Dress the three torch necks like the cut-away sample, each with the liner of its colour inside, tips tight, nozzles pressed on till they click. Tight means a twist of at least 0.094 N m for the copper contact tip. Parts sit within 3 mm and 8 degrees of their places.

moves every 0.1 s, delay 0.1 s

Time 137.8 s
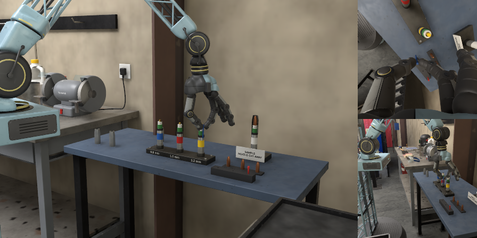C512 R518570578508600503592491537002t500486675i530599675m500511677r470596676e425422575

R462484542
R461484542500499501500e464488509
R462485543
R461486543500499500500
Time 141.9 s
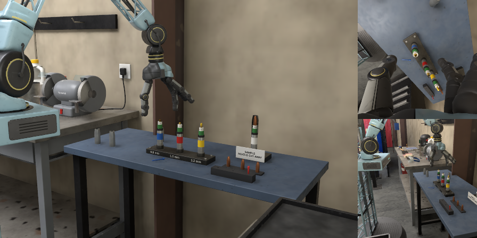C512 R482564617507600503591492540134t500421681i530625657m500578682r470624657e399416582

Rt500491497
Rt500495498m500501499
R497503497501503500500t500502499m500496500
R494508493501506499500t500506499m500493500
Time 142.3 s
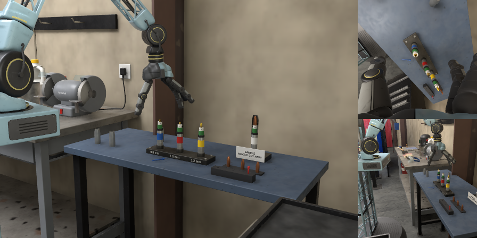C512 R482564617507600503592492539152t500409677i530625657m500589678r470624657e399416582

R493512489503511498500t500509499m500491500
R492513488504515498500t500509499m500490499
R493513488504518498500t500509499m500490499
R493512489504518497500t500508500m500490500
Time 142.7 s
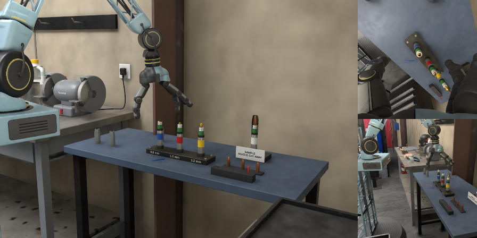C512 R479569613510599506597489523133t500420676i530625657m500576678r470624657e398415581

R495511491505518497500t500507500m500490500
R495511490506518498500t500506500m500490500
R496511490506518498500t500507500m500489500
R496511491506518498500t500508499m500489500
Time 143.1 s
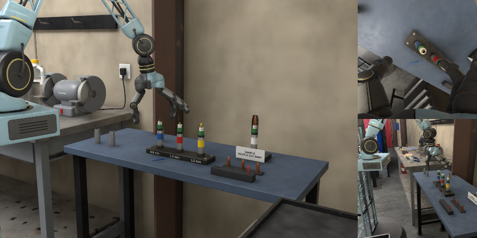C512 R477573609515598510599485497112t500428676i530625657m500564678r470624657e398415580

R496510492506518498500t500508499m500489500
R497510492506517498500t500508500m500489500
R498511492506517499500t500508500m500489496
R498511492507517499500t500509500m500489491
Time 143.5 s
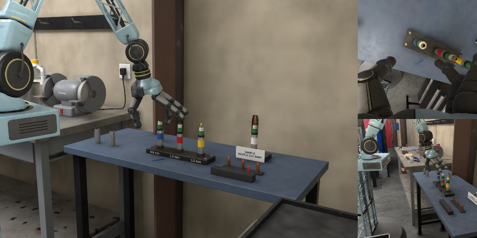C512 R476578606521597513594484471090t500437676i530625657m500550678r470624657e401414578

R499510492507517499500t500510500m500489487e515499487
R500509492506515499500t500510500m500490487e516499486
R500508494505512500500t500509498m500490491e519500484
R501507496504509500500t500510493m500490496e520499482
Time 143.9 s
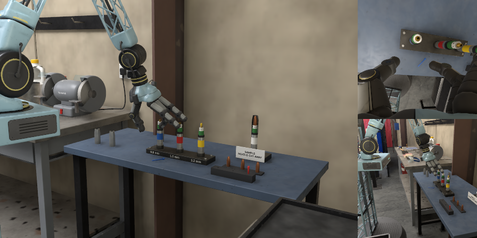C512 R475582603525595516585486449063t500448676i530625657m500535663r470624657e408414573

R502504496503506500500t500510488m500491499e517499482
R500503497503505500500t500510485e515499482
R500502498502504500500t500510488m500494499
R500504496501504500500t500509493e518501481
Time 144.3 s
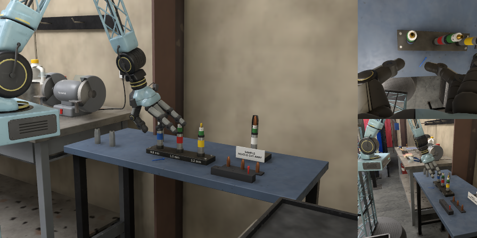C512 R476584602527595518580488441039t500462662i530625657m500525660r470624657e414414567

R500505496501504500500t500507498m500497500
R501505496502505500500t500506500e525502471
R502503498504505500500t500505501e522503472
R503503499504505500500t500506501e522504473
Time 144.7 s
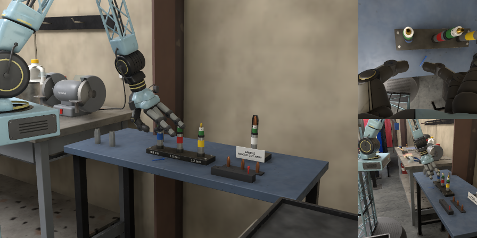C512 R476586600528594518576489436027t500471657i530625657m500521660r470624657e422415558

R504505498504506500500t500505500
R505506496504507500500t500500499m500498499r500500501
R505507496504507500500t500501499i500496503m500495498r500497503
R506509495504506500500t500502500i500500499m500501500r500500501e523510482
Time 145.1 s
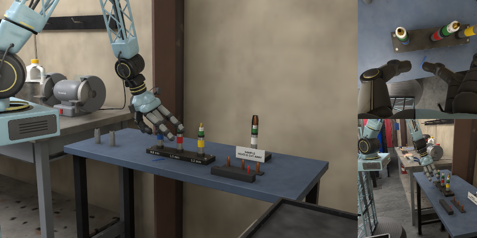C512 R478588599530593520570492429022t500474657i530624657m500520660r470625657e431418548

R513518492503504500500t500502501i500501499
R519525489m500502501r500501499
R518529489501501500500t500501500
R513526492r500502498
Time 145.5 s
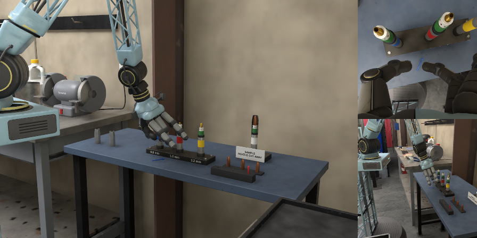C512 R484597596531593521567495426021t500476658i530625657m500521660r470623659e445426542

R506521497
R502515499
R499508500
hold
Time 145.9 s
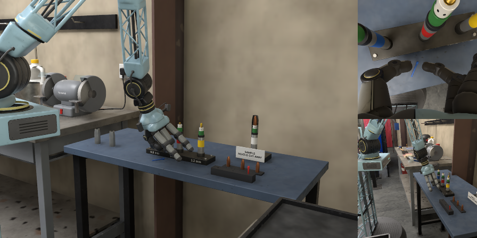C512 R486603595531593521567495426021t500476658i530625657m500521660r470623659e454432539

hold
R500500500
hold
R501505499
R502511498r500502498
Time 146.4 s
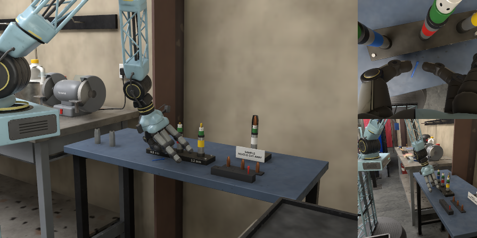C512 R486604595531593522567495426021t500476658i530625657m500521660r470623659e454433539

R503515498t500501499m500498499
R502514499t500501500m500499500
R500510500499500500500
R500506500t500502499i500498502m500497499r500502498
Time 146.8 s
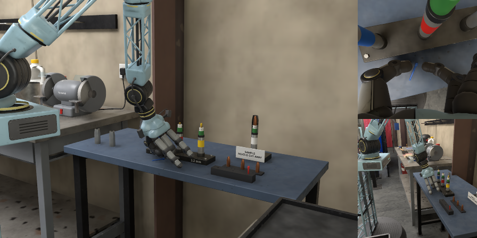C512 R486609594531593521567495426019t500477658i530625657m500520660r470622659e460438538

R500503500t500504499i500493506m500494498r500498502
Rt500504498i500493506m500494497r500493506
Rt500504499i500492506m500495498r500490508
Rt500499501i500505495m500502502r500504496
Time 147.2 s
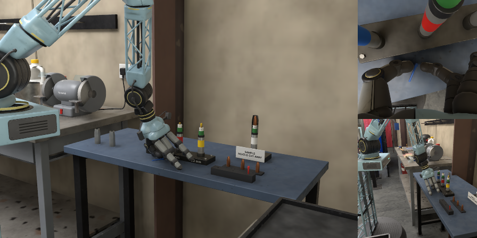C512 R486610594532593520567493426011t500480656i530618662m500514658r470621660e460438540

Rt500501502m500500503r500504496
Rt500504501m500498502
Ri500503498m500496501
Rt500505500m500495500
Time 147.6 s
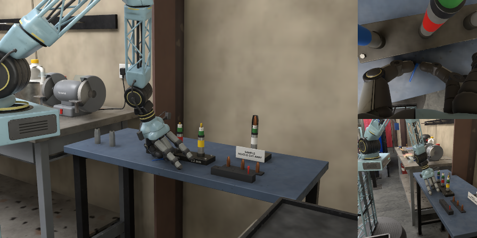C512 R486610594531593520567494426007t500483658i530624657m500513660r470624657e460438539

Rt500504500m500495500
Rt500504501m500495500
Rt500500501m500499500
Rt500500499i500498501m500497497r500499501
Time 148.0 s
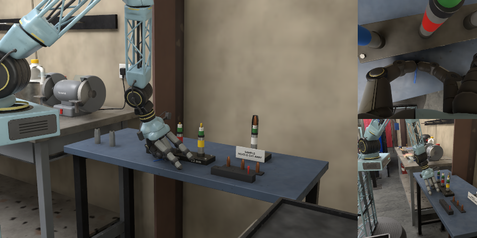C512 R486610594531593521567494426000t500487658i530625657m500510661r470624657e460438539

Rt500502498i500494505m500494496r500494505
R500501500t500503498i500493506m500493496r500493506
Ri500492506r500492506
Rt500504498i500492506r500492506
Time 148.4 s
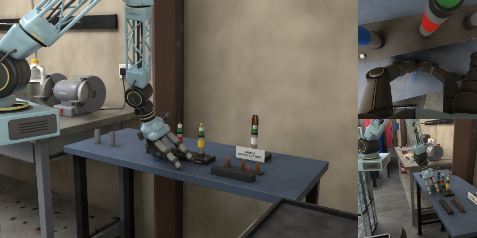C512 R486610594531593520567494426000t500486658i530619662m500509660r470622659e460438539

Ri500492506
Ri500492505m500493496r500492506
Ri500492505
Ri500492505
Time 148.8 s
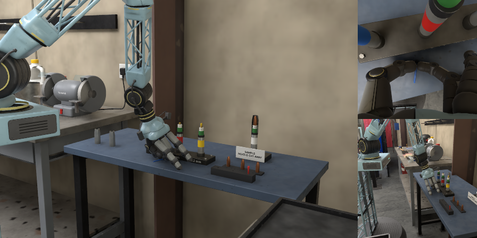C512 R486610594532593520567493426000t500486658i530608669m500509660r470620660e460438540

Ri500492505r500492506
Ri500491504
hold
Ri500495502
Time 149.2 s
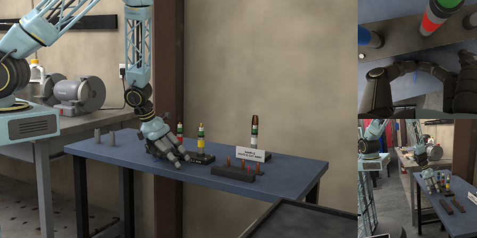C512 R486610594532593520567493426000t500486658i530597675m500509660r470619661e460438540

R500499501
R500496501
R500493501
R500491500r500492505
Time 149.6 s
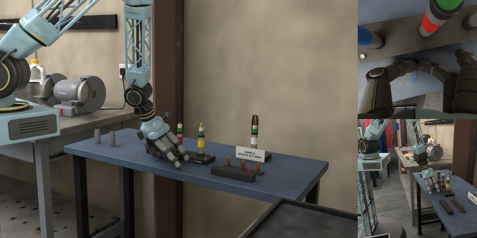C512 R486609594531593520567493426000t500486658i530595676m500509660r470616664e458437540

R500489499m500494497r500492505
R500488500t500502499i500501500m500496498r500492505
R500488500i500506497m500497499
R500490500i500509495
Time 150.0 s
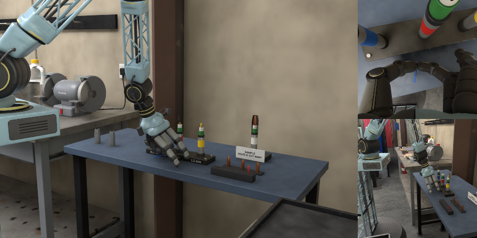C512 R486604594531593521567494426000t500486658i530596675m500509660r470605670e454432540

Ri500510495r500501500
Ri500508496m500497498r500503499
hold
Ri500503498r500502499
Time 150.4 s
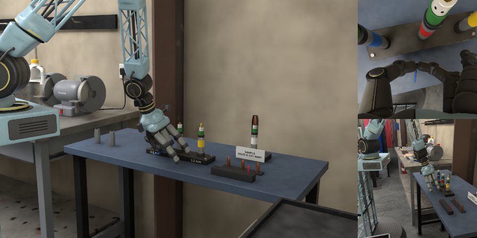C512 R486603594531593521567494426000t500486658i530607670m500509660r470607670e452431540

hold
R500494500
R500487499501499499500
R499475498
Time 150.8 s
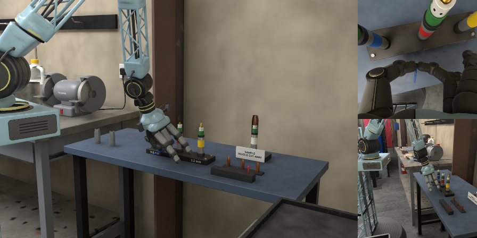C512 R486601594531593521567494426000t500486658i530609669m500509660r470608669e450429540

R498465497502498499500
R499458499503498498500
R501457500503498498500r500501499
R504460502503498498500i500499500m500496498r500500499
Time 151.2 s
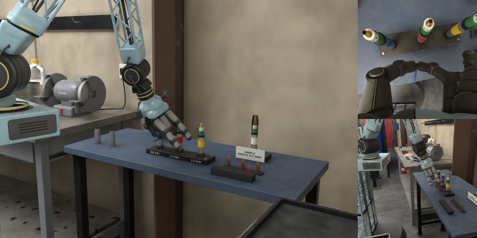C512 R486585593533591525568495427000t500486658i530609669m500509660r470609669e435418536

R505464506503497499500t500503498i500497502r500498501
R507468507503496499500i500495503m500495497r500495503
R511470509503495499500t500502498i500494504m500496498r500494504
R514473513503494499500t500502499i500499501m500497499r500498501
